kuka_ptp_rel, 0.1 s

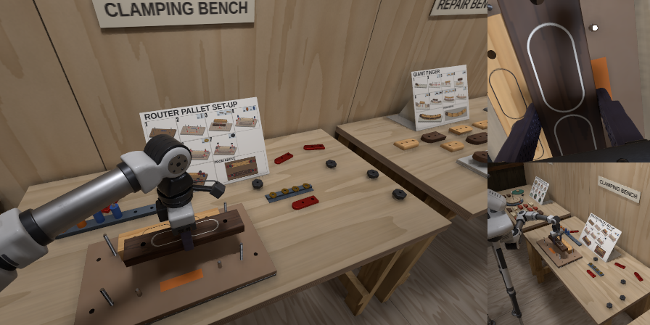R joints -62 96 78 124 78 96 24, 629 -10 123, 1 -1 -100, -100 -3 -1, 56. Torso joints 554. Base. Head -18 36. Camera 253 -28 582, 77 -26 -58, -32 -95 0

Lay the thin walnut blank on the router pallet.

PTP_REL {A1 -1.81, A2 -0.63, A3 0.60, A4 0.23, A5 0.85, A6 -0.16, A7 1.73}
GRIP(45.6)
